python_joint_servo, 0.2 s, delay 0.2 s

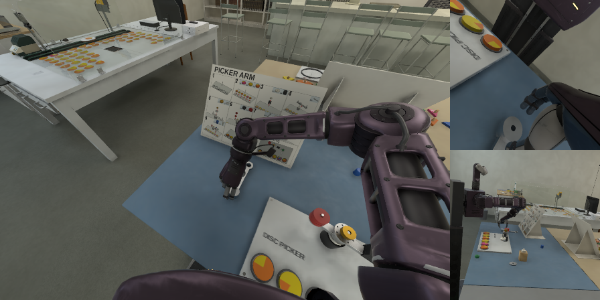R joints 95 17 -113 100 131 -68 -96, 343 23 48, 0 0 -100, -95 31 0, 50, tips 12 8 104, 20 71 105, 5 70 105, -9 34 56, -18 32 50. Torso joints 635. Base. Camera 126 13 511, 62 12 -78, 19 -98 0
arm.servo_j([1.659, 0.305, -1.966, 1.742, 2.290, -1.181, -1.680])
arm.gripper.move(0.050)
arm.move_thumb(0.012, 0.008, 0.104)
arm.move_index(0.020, 0.071, 0.105)
arm.move_middle(0.005, 0.070, 0.105)
arm.move_ring(-0.009, 0.034, 0.056)
arm.move_little(-0.018, 0.032, 0.050)
torso.move(0.635)
base.move(0.000, 0.000, 0.000)

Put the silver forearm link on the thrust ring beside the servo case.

arm.servo_j([1.608, 0.296, -1.982, 1.720, 2.248, -1.158, -1.693])
arm.gripper.move(0.037)
arm.move_thumb(0.012, 0.015, 0.104)
arm.move_index(0.020, 0.064, 0.105)
arm.move_middle(0.005, 0.063, 0.105)
arm.move_little(-0.018, 0.032, 0.049)
